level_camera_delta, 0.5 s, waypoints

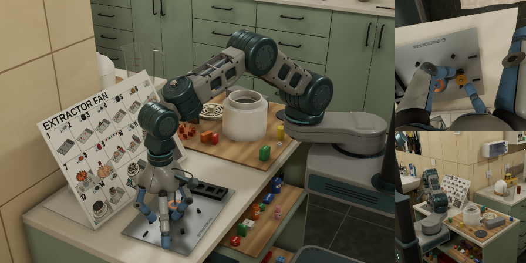R -93 746 952, 0 100 0, -99 0 -10, 35, tips 0 -27 157, 124 0 139, 0 27 157, -124 0 138. Base. Camera 797, -1 47 88, 100 1 0

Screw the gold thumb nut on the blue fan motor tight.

R500503499500440500501t500500500i500500500m500500500r500500500
